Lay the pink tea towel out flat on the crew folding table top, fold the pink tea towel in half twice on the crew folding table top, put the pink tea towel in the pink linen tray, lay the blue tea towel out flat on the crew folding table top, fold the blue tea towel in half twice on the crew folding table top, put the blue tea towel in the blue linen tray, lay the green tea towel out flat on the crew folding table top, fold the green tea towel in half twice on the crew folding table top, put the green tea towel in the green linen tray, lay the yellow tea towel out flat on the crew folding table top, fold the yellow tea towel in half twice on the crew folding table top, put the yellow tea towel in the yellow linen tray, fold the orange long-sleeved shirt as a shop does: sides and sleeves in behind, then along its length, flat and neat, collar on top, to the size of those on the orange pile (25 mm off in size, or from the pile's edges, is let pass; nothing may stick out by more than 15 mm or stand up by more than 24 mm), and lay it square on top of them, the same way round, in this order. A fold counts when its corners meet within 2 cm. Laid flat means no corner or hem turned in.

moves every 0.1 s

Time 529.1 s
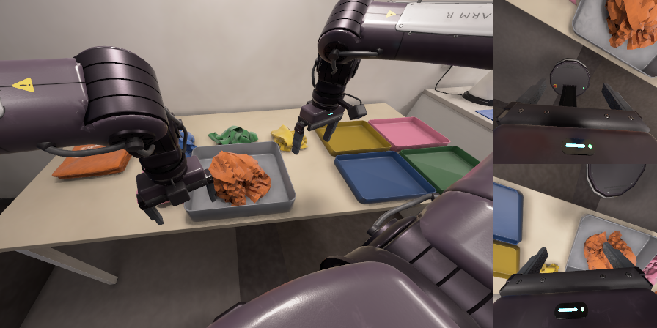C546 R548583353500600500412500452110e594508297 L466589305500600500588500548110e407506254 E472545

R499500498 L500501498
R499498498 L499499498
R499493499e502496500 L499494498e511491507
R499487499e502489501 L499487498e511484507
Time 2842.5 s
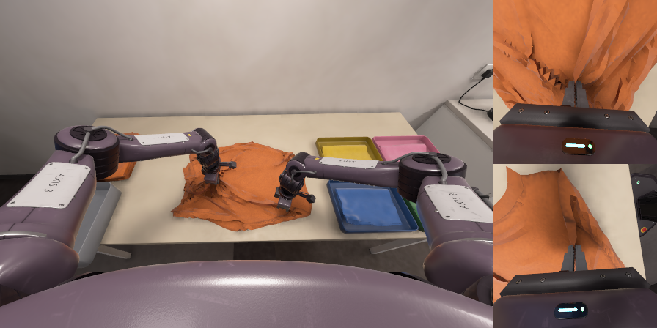C555 R539688328500600500466500406003e590577297 L464681355500600507490507401002e417568307 E500555

R500506501500502500500 L502519512504496499500
R500507501501502500500 L501519510505496500500
R499508501 L500518508504496500500
R499506500500501500500 L500513505503497499500
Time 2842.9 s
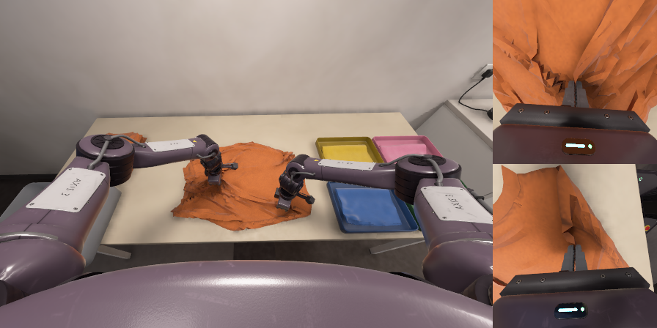C555 R539691329500600500464500407003e589579297 L465688359500599513496513401002e422574307 E500555

R499503500 L500507504
L499504501
hold
L499500499
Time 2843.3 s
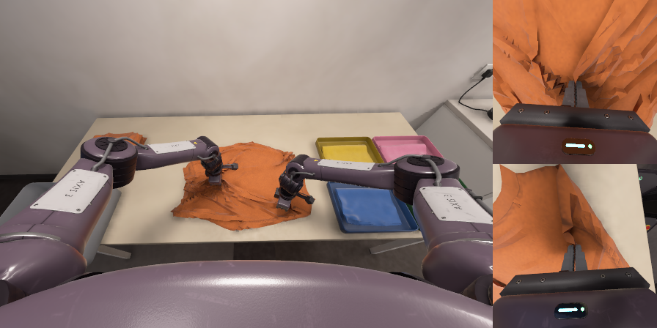C555 R539691329500600500463500407003e588579297 L465690360500599514497514401002e423576306 E500555

hold
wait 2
L499501499
R499501499 L499502499
R499503499 L499504499
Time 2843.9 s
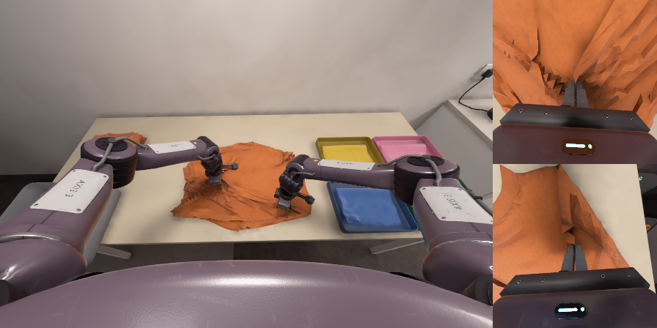C555 R539692329500600500463500407003e588579297 L465690360500599514497514401002e423576306 E500555

L499504499
R499502499 L500503499
L500502499
hold
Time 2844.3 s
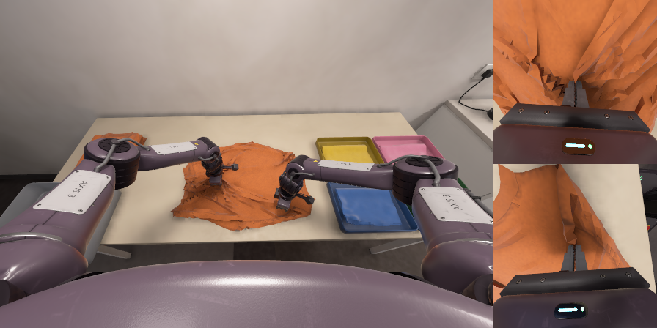C555 R539692329500600500463500407003e588579297 L465691360500599514497514401002e424577306 E500555

hold
hold
R499501499500500500520 L498501499500500500519
hold
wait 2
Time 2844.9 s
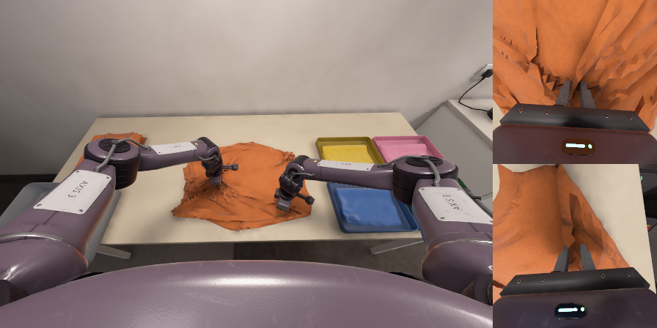C555 R539692329500600500463500407023e588579297 L465691360500599513497513401021e424577306 E500555

hold
hold
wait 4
R499494499e506492500 L499495498
R499487499 L499487497
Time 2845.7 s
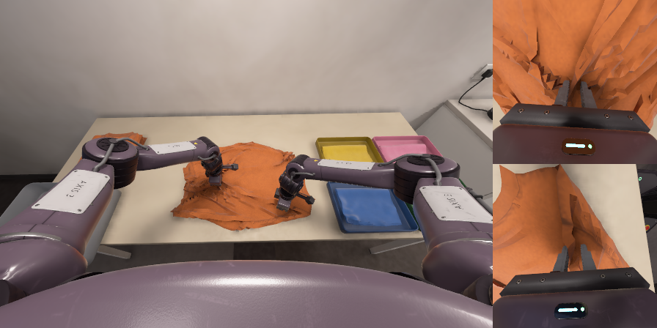C555 R539691329500600500463500407023e588579297 L465690360500599513497513401021e423576306 E500555

R499477498 L498476495
R498470495500500499504 L495470492500499500505e488478504
R495471493500498499500 L486472486499497500500
R492478488500497500500 L476479481498495500500
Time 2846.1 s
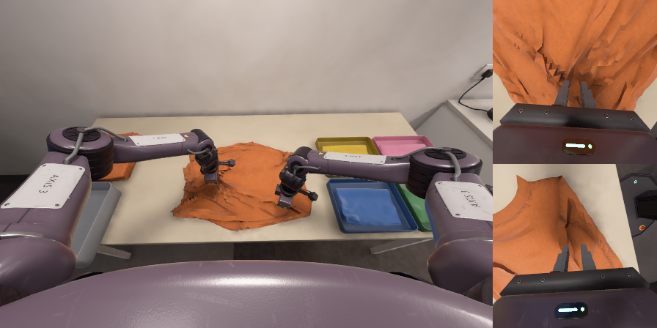C555 R538679327500600500465500406024e592573298 L461678355499599513500513401021e414568306 E500555

R489485485500496500500 L467485479497494499500
R487489483500495500500 L462489477497493499500
R487491483500495500500 L461492477497493499500
R487492483500495500504 L462493476497493499504
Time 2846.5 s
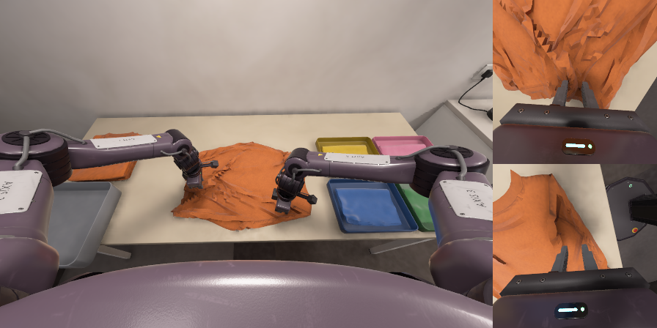C555 R533674320500600501472501404031e593572298 L446673346500600509510509401030e399564299 E500555

R488493482500495500500 L462495474497493499500e476490484
R488494481499495500500 L462496473497494499500
R486497480499495500500 L463500472497495500500
R485500479500495499500 L464504471497495500500
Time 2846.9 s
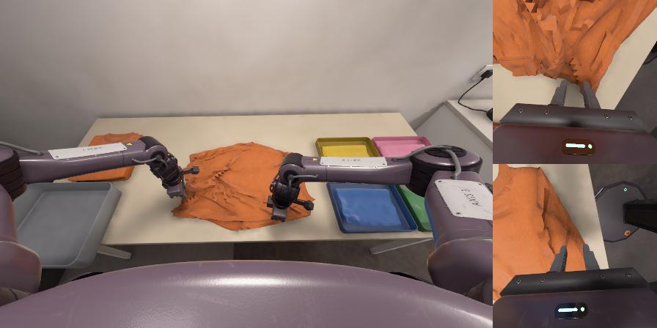C555 R528672312500600500479500402031e592572299 L430672334500600504519504402030e386561289 E500555

R486502479500495499500 L465507471497496500500
R485502479500494500504e499501501 L465508472498497500504
R485502480500494500500e499501502 L466508473498497500500
R487502481500496500500e499502500 L469507475498497499500e488495483
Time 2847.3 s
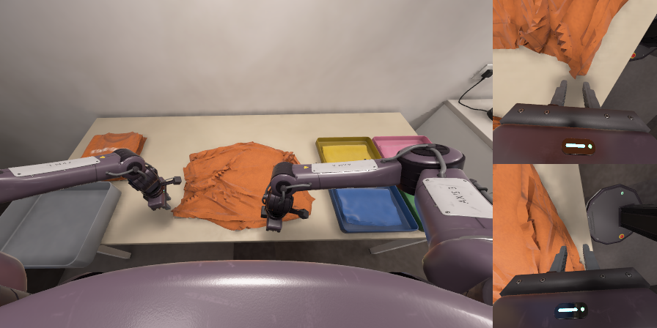C555 R522672303500600500487500401031e588574301 L415673323500600501524501403030e377559277 E500555

R490502486500497500500 L477505481
R494502491500498500504 L487503488499499500504
R497501495 L494503494499499500497
L497502498
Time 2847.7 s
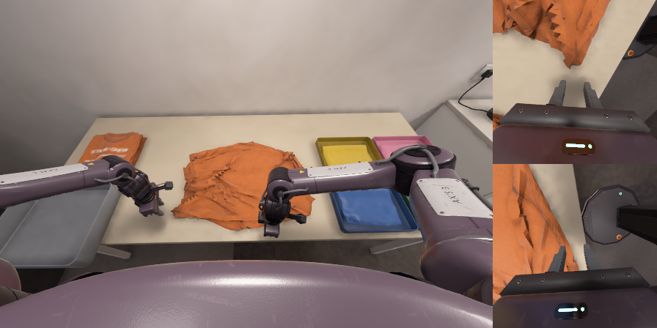C555 R520672300500600500490500401035e586575301 L410675318500600500526500403034e374558273 E500555

hold
L499501499
R499501499500500500503
hold
R499501499
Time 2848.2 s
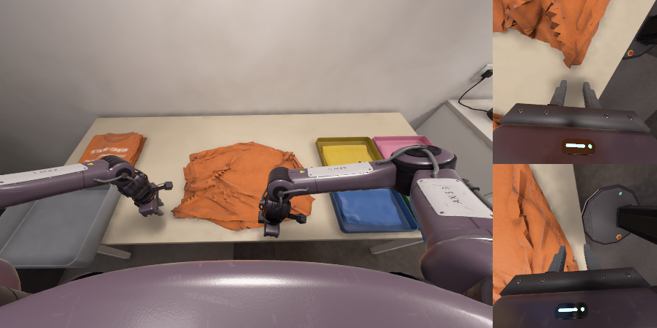C555 R520672300500600500490500401037e586575301 L410675318500600500526500403031e374558272 E500555

hold
R498501499500500500494
hold
R496503500500498500500 L500503499500501500500
R494506502500496500500 L502505500500503500496
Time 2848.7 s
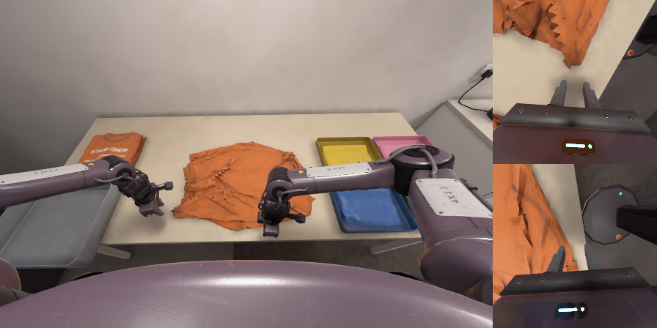C555 R519673300500600500492500400036e585575301 L411675318500600500525500403031e374558273 E500555

R489511505500494499500 L506510500500505500500
R484516508500491499500 L510515500500507500493
R482519509500489500500 L510518500500509500500
R482521509500489500500 L510518500500509500494
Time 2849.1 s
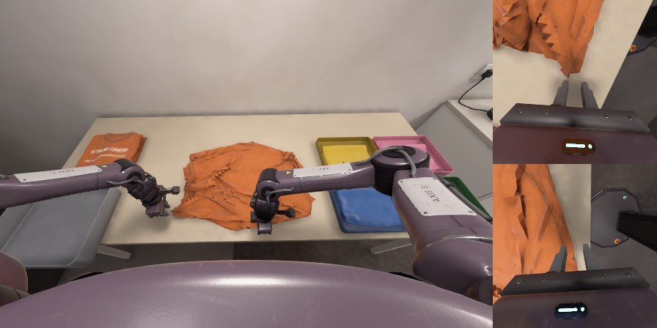C555 R514679303500600500504500400032e578578303 L414680319500600500515500401024e377561277 E500555

R485522507501492500500 L509518499501507500500
R489522505501495500503 L507519500501505500500
R493522502 L504521499
R496522501 L502521499
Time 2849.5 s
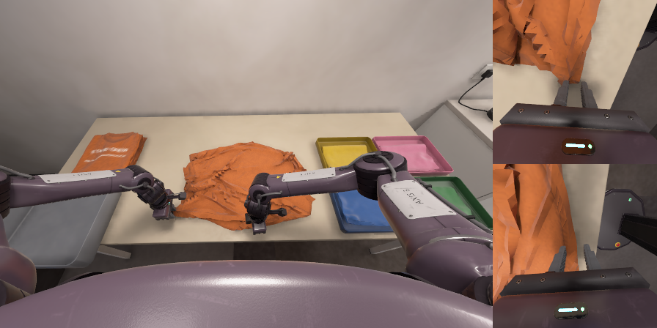C555 R509690306501600500512500401035e571583303 L418689319500600500507500400023e381565281 E500555

R497519501500500500496 L501518499
R497514501 L500514499
R497510500 L499511500
R499508498500500500505 L499509499
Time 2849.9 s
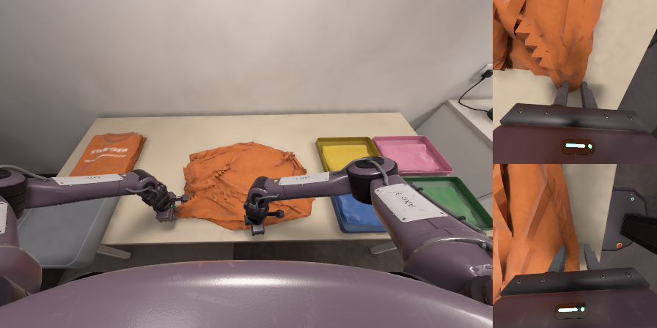C555 R508695307501600500512500401031e568586302 L418694319500600500507500400023e383569283 E500555

R499506499 L499507499
R499506499e506497501 L498508499
Le506500507
R499505499499499500500
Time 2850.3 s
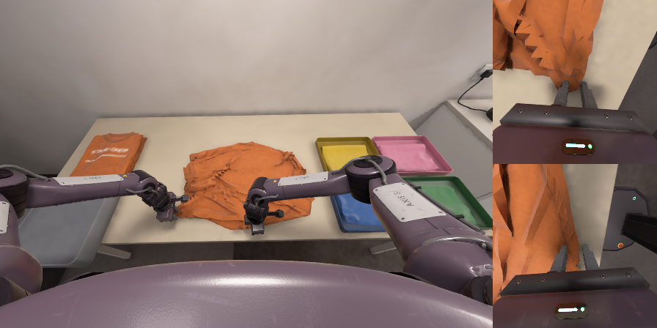C555 R508696308500600501512501401030e567586304 L418695320500600501508501400023e383570284 E500555

hold
R499505498499500500500
hold
R500506499
L498508499
R500508498 L498510499
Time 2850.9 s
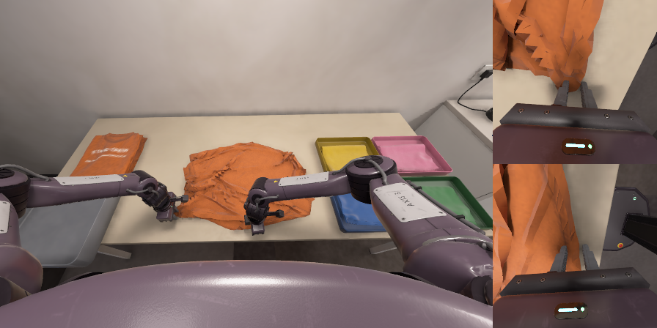C555 R508696308500600501513501401029e568586304 L418695320500600501508501400023e383569284 E500555

R500509498 L498512499
R499510499 L498513499
hold
hold
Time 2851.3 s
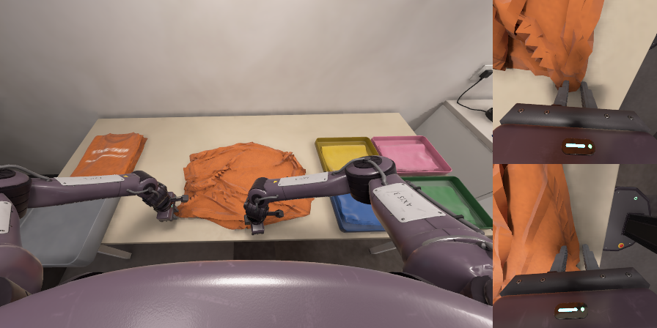C555 R507696309500600502513502401029e567586304 L418695321500600502508502400022e383570285 E500555

R499510499498500499496 L498513498498501500497
hold
L498513499497500500500
R499510499498500500506
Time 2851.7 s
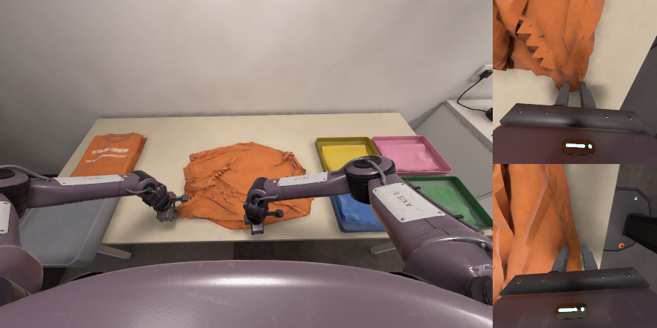C555 R507696309500600502513502401025e567586304 L418695321500600502508502400019e383570285 E500555

hold
R500510497 L498513497
R500510497498500499495 L498513497498500500497
R500510498
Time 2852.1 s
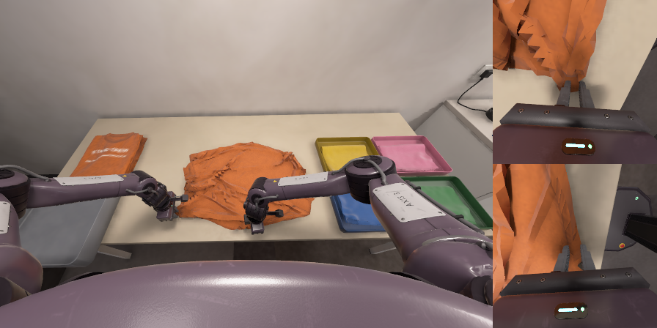C555 R507696309500600503513502401021e567586304 L418695321500600503508503400016e383570284 E500555

R500509497497500500496 L498513496497501500497
R500510498 L498513497
R500510497498500499494 L498513496497500501497
R500510497498500499500 L498513497
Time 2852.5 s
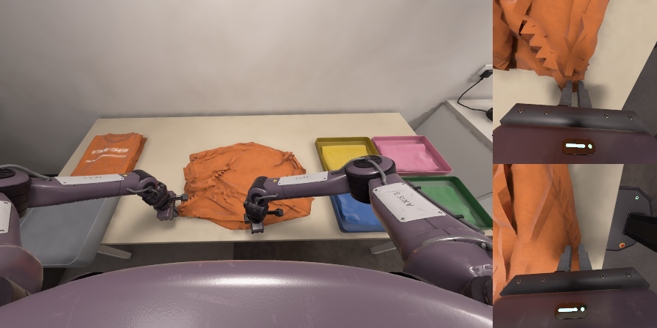C555 R507696310500600502513502401013e567586304 L418695322500600502508502400010e383570285 E500555

R500510496498500499496 L498513496497501500497
R500510497
R500510497498500499497 L498513495497500500497
R500510498
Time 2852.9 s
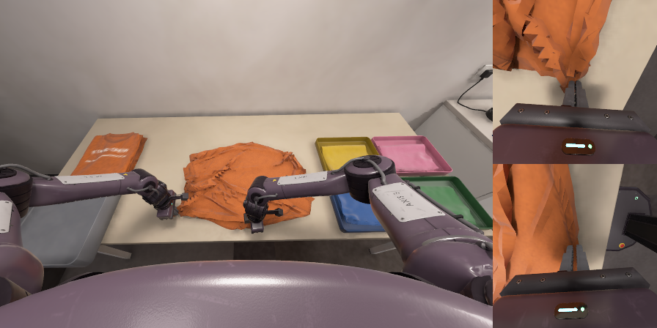C555 R507696310500600502512502401006e567586304 L418695323501600502508502400001e384570285 E500555

R500510499 L498513495
hold
R500510500 L498513496
hold
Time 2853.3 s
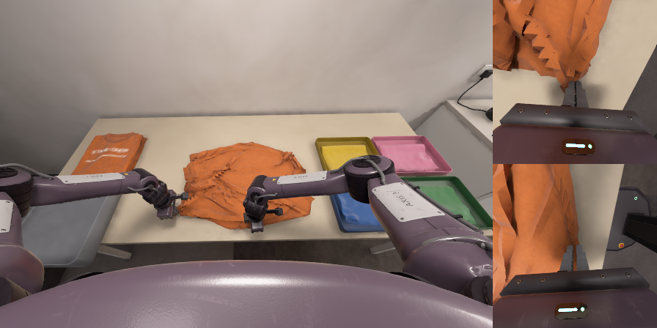C555 R507696310500600501513501401006e566586304 L418695323501600502508502400001e384570285 E500555

R500510501499500500490
hold
hold
hold
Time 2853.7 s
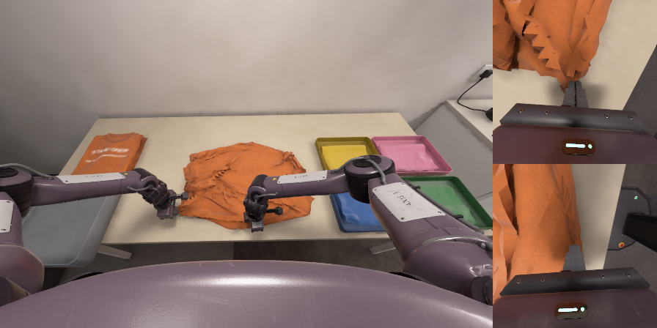C555 R507696311500600501513501401000e566586304 L418695323501600502508502400001e384570286 E500555

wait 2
R500509499 L498511496
R500507498499500499514 L498509496498501501514
R500503498500500499506 L498505497498501501505
R500498497500500500511 L498499497499500500508
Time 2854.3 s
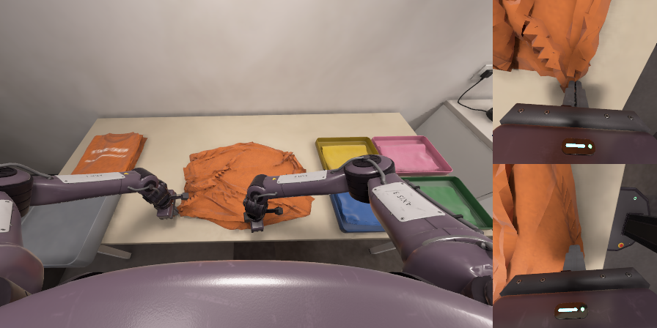C555 R507695310500600501513501401000e567586304 L418695322500600501507501400001e384569285 E500555

R500494496502500500500 L498495496501500500500
R499490496505500501513 L499491494504500501515
R500489495507500501500 L501489493507500501500
R500490495508500501522 L502489492508500501523
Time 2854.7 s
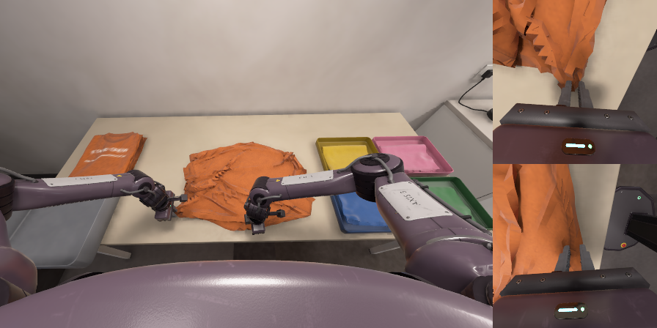C555 R508691307499600507513507401022e571584303 L418691319499600507507507400019e380567280 E500555

R500491496509500501500 L501491493508500500500
R499492496508500501500 L500493494508500500500
R499495497505500500500 L499496495506500500500
R499498499503500500500 L499499496504500500500
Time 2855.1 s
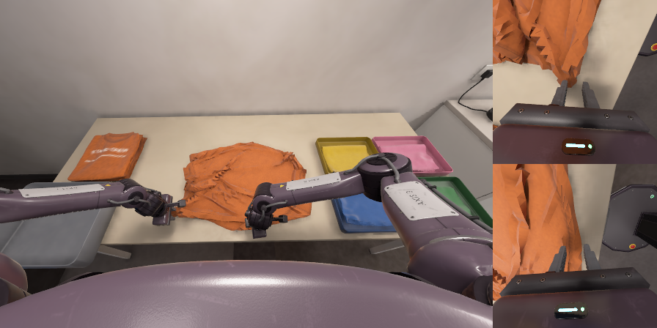C555 R508687306498599517513517402033e574583303 L419687317499599517507517402028e376564274 E500555

R498500499
R499501499 L500502499500500500505
R499501499
hold
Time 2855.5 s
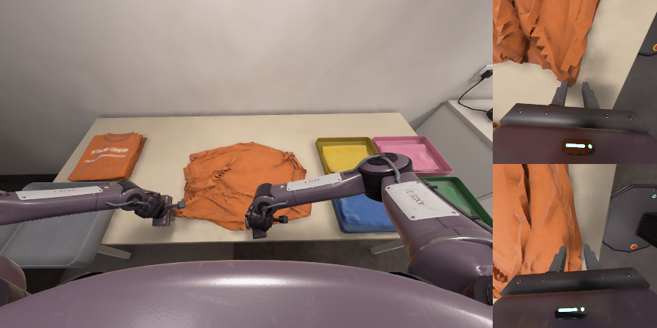C555 R508687306498598519512519403033e574583302 L419686317498598519507519402028e375564273 E500555

hold
L499501499500500500497
hold
hold
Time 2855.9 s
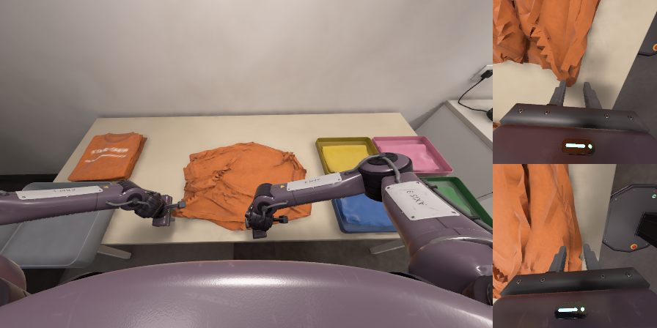C555 R508687306498598519512519403033e574583302 L419686317498598519507519402033e375564273 E500555

L499502500500500499507
hold
hold
R498504499 L498504499
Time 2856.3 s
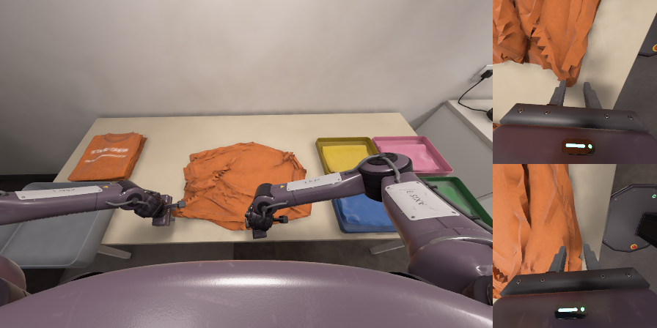C555 R508687306498598519512519403033e574583302 L419686317499598519507519402033e375564273 E500555

R498507499 L497508500500500500505
R499511499 L496513502
R499513499 L495516504
R499513499e503500500 L496515503
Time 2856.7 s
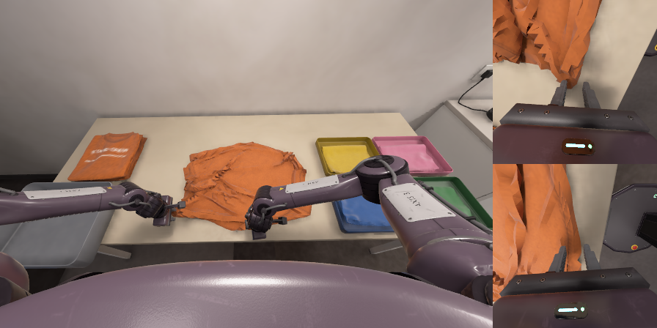C555 R508691306498598519512519403033e573585302 L418691318499598519507519402030e377566275 E500555

R499512498 L498512501e506504510
R499509499 L498510499
R498507499 L499507500
R498506499 L499506499
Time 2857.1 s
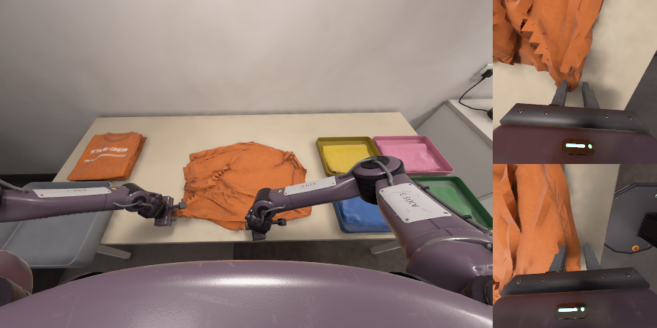C555 R508694306498598519512519403033e572585302 L417694319499598519507519402028e378567277 E500555

R499504499 L499504499
L499503499
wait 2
R499502500501500500495 L499503499500500500496
hold
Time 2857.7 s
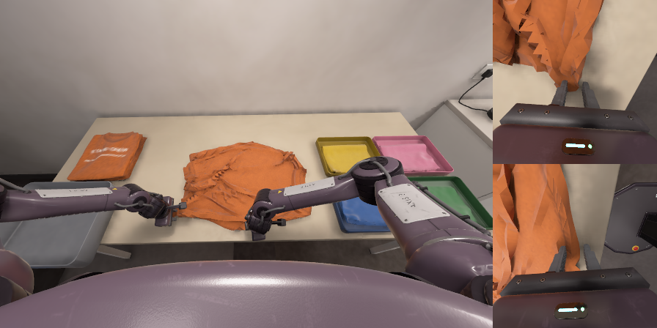C555 R508694306497598519513519403033e571586302 L417694319499598519507519402028e379568277 E500555

hold
R499502500500500500505 L499503499500500500506
R499502500
hold
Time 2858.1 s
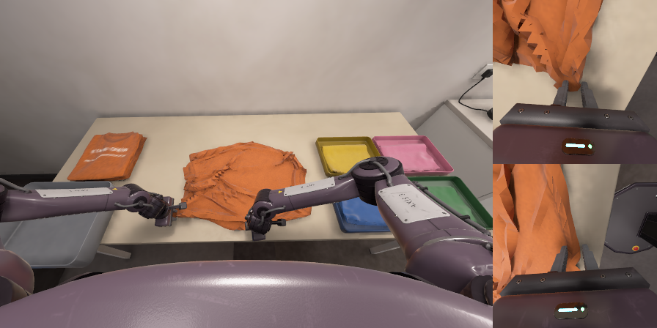C555 R508694306497598519513519403028e571586302 L417694319499598519507519402024e379568277 E500555

R499502500500500499495 L499502500501500500496
L499503501
R499502501501500500491 L499503501500500500491
R499503501
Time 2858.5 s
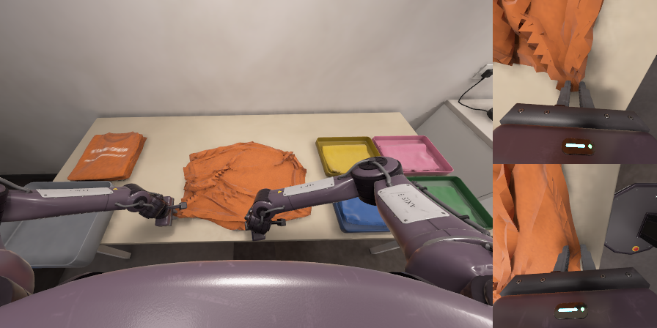C555 R508695307498598519513519403019e571586302 L417695319498598519507519402015e379568278 E500555

R499503502500500500493 L499503501500500500496
hold
R499502501500501500495 L499502499500500500497
R499502502
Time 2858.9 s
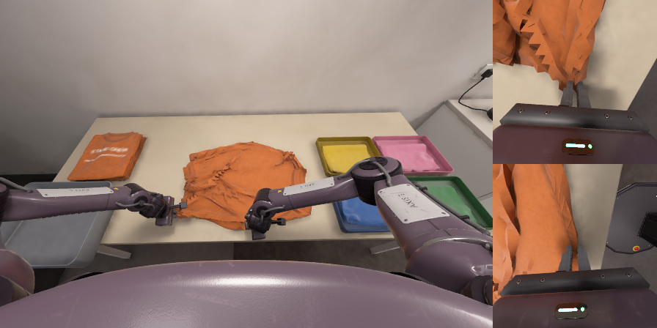C555 R508695307498598519512519403010e571586302 L417695320498598519507519402007e379568278 E500555

R499502501500500500497 L499503499500500500497
L499503500
R499503500
L499503500
R499503500
R498504501 L499504500
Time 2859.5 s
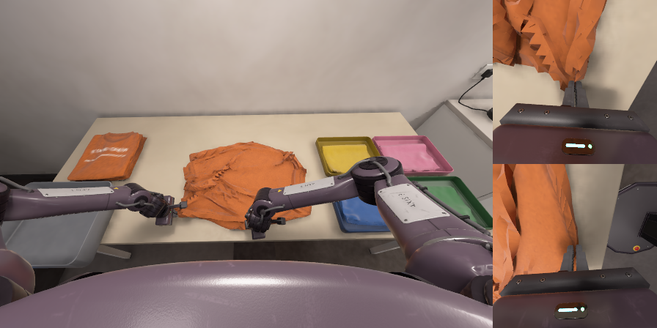C555 R508695308497598519512519403005e571586302 L417695320498598519507519402002e379568278 E500555

hold
hold
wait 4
R499502499501500500500 L499502498
R500501498 L499500495501500500500
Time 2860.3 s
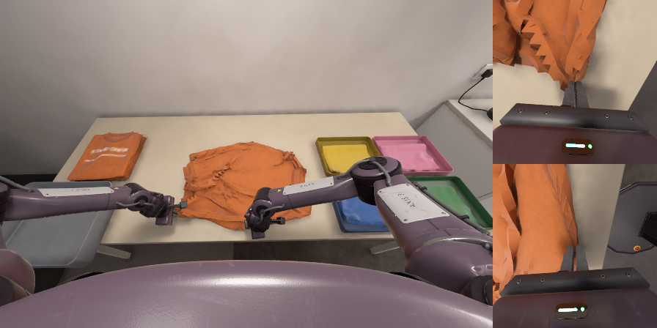C555 R507695308497598519512519403005e571586302 L417695320498598519507519402002e379568278 E500555

R501497496501501500500 L499496491502501500500
R501493495502502500500 L500491486502502500500
R501490494503502500495 L500487484502502500500
R501488494503502500500 L500486484502502500500e490493483
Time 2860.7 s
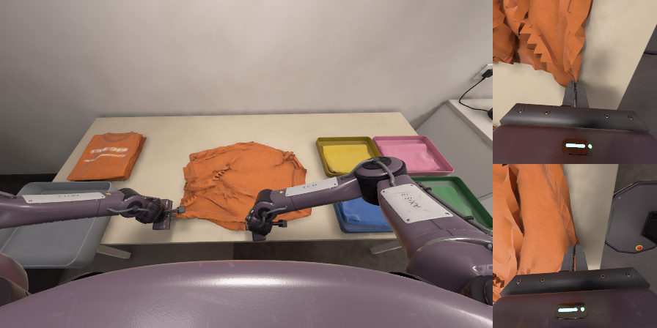C555 R509692306498597522510522403003e573585301 L418690315498598522504522403002e376565272 E500555

R502487495502502500500 L500485486502502500500e490494482
R501486497501503500500 L499484487e492491485
R501485499500503499500 L499483490501502500500
R501485501500503499500 L499483492500502499500
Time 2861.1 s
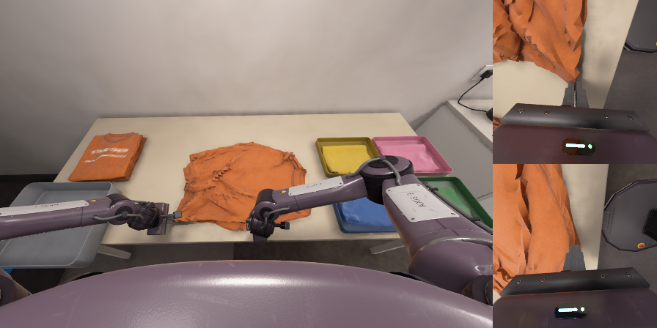C555 R510686305499597524506524403000e575584302 L418684310499597524502524403002e371563264 E500555

R502485502499503500500 L499484495498502499500
R501483505497503500500 L500483500497501500500
R501483508495502500500 L500483504496500500500
R501483509495502499500 L499483506495500500500
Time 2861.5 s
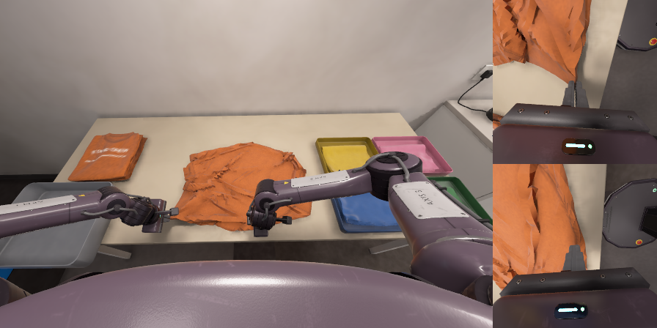C555 R511679307499598520502520402000e577581302 L418676310500598520500520402002e369559261 E500555

R501484511495501499500 L499485508494500500500
R500485512494501500500 L500487509493500500500
R500488513493501500500 L500489511493500500500
R500489514492501500500e506487504 L500490513493500500500
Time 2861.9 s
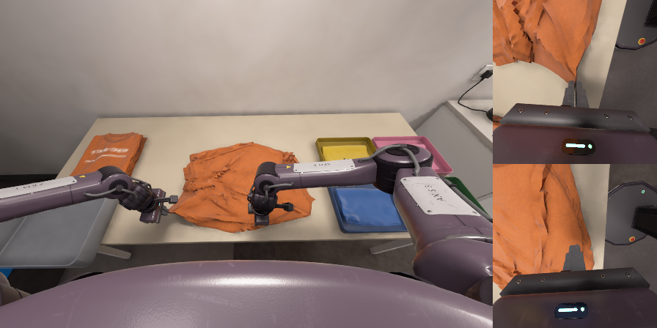C555 R512672313500599511501511401000e578577304 L419669314500599511500511401002e371558265 E500555

R499491515493500500500 L500492514493500500500e511497527
R499492514494500499500 L500493514493500500500
R499495510495500499500 L499495509495500500500
R499498506497500500500 L499498504497500500500
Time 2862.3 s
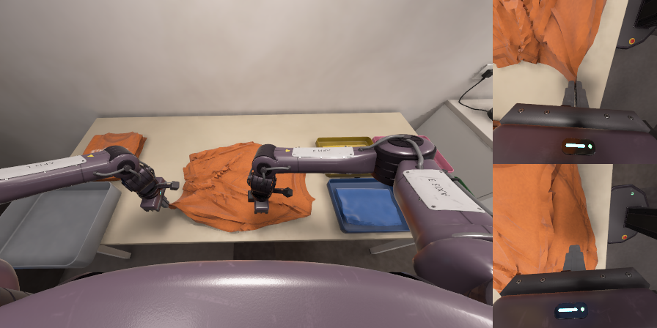C555 R512668318500600501500501400000e576573306 L419665319500600501500501400002e374556272 E500555

R499499502 L498499501
hold
hold
hold
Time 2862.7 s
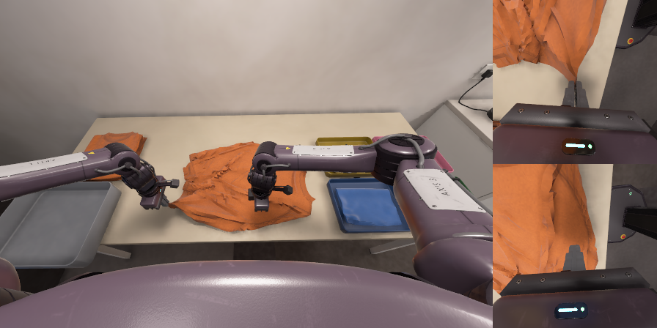C555 R512667319500600500500500400000e576572306 L419664320500600500500500400002e374556273 E500555

hold
hold
L499502499
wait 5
R497504497501499500514
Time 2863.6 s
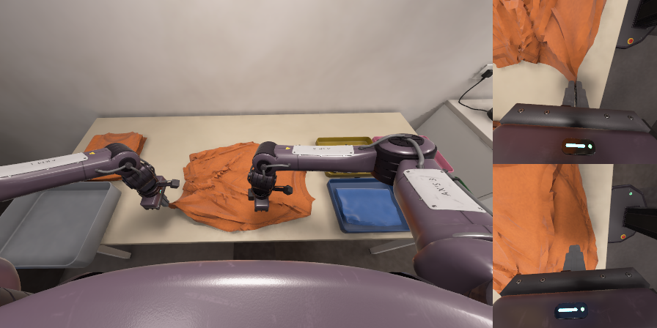C555 R512667319500600500500500400000e576572306 L419664320500600500500500400002e375556274 E500555

R496508494503498500520
R493515488506496500500
R491521483509495500535
R489524479510495501500
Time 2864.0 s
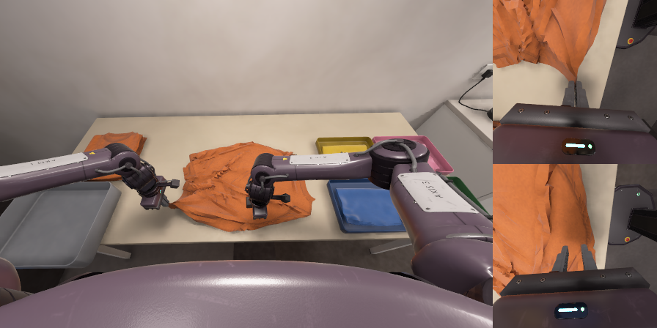C555 R510672316500600507505507400025e575576305 L419664320500600500500500400002e374556273 E500555

R489526479510494501511
R491526483508495500500
R493526488505497500500
R494524493e500506496
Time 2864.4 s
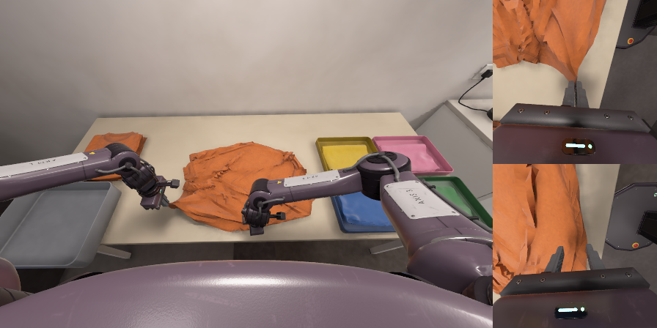C555 R506684308498598520512520403043e572583303 L419664320500600500500500400002e375556274 E500555

R495522497501500500500
R496518498
R498515497
R499511499
